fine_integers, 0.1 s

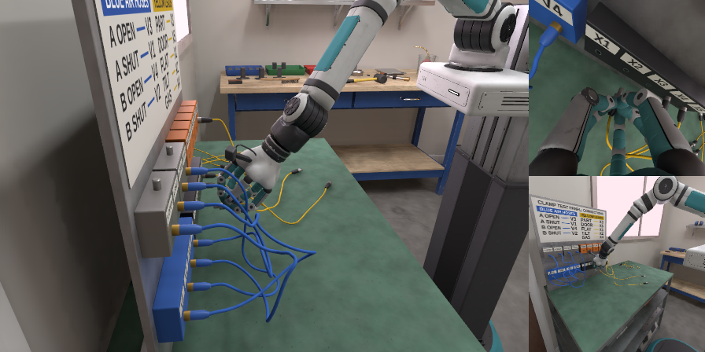R 721 353 132, 63 3 -77, -19 -96 -19, 4, tips 0 -8 141, 8 -3 140, 5 7 139, -4 13 143, -11 -9 142. Base. Camera 638 1001 520, 1 -90 -45, -100 -1 1
72084,35266,13208,-28286,3744,-10015,390,0,-834,14062,797,-259,14006,455,658,13944,-362,1301,14310,-1098,-914,14229,0,0,0

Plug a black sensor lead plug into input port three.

73073,32940,13165,-28289,3760,-10016,758,0,587,13013,-1377,401,12231,-805,-1078,12341,995,-1302,12033,1310,546,12151,20,5,-2
